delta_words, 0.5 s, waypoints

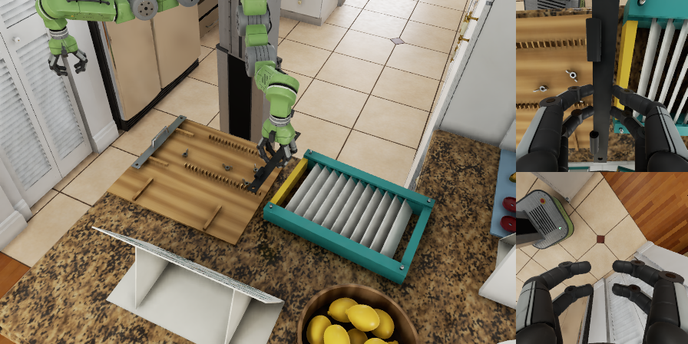R -667 939 1399, 0 100 0, -91 0 -41, 27, tips 18 -21 130, 18 22 131, -18 22 131, -18 -21 131. L 85 932 956, -1 100 1, 87 1 -49, 22, tips 18 19 146, 18 -19 146, -18 -19 146, -18 19 146. Base. Camera 1053, 2 72 69, 100 -3 0

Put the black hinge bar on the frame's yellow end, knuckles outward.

R right 0 tipaway 0 close 1t500500500i500500500m500500500r500500500 L right 97 down 13 away 8 cw 1 tipright 1 close 15t500483493i500526488m500526488r500474488 B500500500
